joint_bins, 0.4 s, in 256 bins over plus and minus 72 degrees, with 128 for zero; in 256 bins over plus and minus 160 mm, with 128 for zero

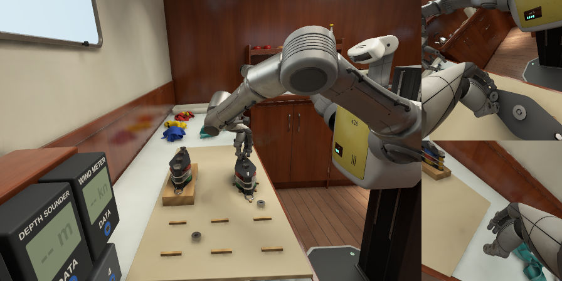R joints 123 109 -111 115 -88 62 -150, 501 -405 975, 0 0 -100, 100 0 0, 35, tips 14 25 134, 26 76 135, 7 76 135, -11 44 71. L joints 121 44 -122 97 -9 53 83, 500 -23 921, 0 2 -100, 56 83 1, 31, tips 15 -27 134, 26 -75 135, 6 -74 136, -11 -43 71. Torso joints 530. Base. Camera 593 818 1269, 3 -95 -32, -100 -1 -6

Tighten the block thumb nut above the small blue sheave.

128 128 128 128 128 128 128 86 128 128 128 128 128 128 128 128 128 128 128 128 151 133 105 162 139 61 188 76 128 128 128 128 128 128 128 128 128 128 128 128 128 128 128 128
